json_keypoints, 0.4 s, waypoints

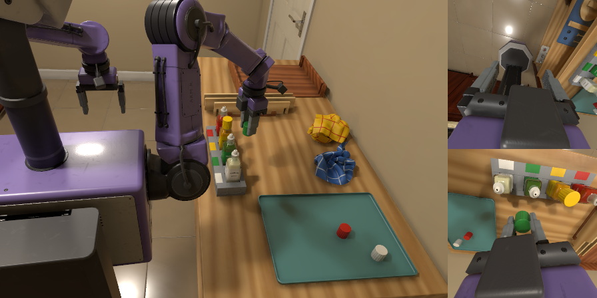R 356 -469 206, 0 -1 -100, 96 27 0, 32. L 422 -40 249, 0 0 -100, 0 -100 0, 94. Base. Camera -415 -202 801, 74 -19 -65, -18 -98 8
{"right": {"points": [355.9, -467.6, 326.0, 330.7, -475.8, 206.1, 380.8, -461.8, 205.9]}, "left": {"points": [421.8, -40.5, 369.0, 421.7, -97.4, 248.9, 421.8, 16.6, 249.0]}, "base": [0.0, 0.0, 0.000]}

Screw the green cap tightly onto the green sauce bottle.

{"right": {"points": [378.4, -422.0, 316.0, 369.5, -427.6, 196.0, 387.2, -416.6, 196.0]}, "left": {"points": [421.5, -41.2, 368.6, 421.5, -98.2, 248.6, 421.5, 15.8, 248.6]}, "base": [0.0, 0.1, 0.000]}
